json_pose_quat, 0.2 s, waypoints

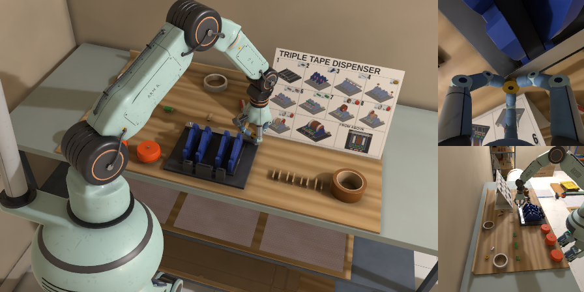R 459 -276 45, 0 0 -100, 90 45 0, 22, tips 0 -20 132, 17 9 132, -16 9 132. Base. Camera -612 -478 1035, 69 21 -69, 32 -95 3
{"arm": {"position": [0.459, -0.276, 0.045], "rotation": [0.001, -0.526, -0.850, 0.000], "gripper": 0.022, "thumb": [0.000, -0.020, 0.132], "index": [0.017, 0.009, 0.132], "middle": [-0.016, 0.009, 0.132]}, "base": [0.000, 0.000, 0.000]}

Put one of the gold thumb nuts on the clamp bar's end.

{"arm": {"position": [0.459, -0.277, 0.043], "gripper": 0.007, "thumb": [0.000, -0.017, 0.130], "index": [0.010, 0.006, 0.129], "middle": [-0.010, 0.006, 0.128]}}
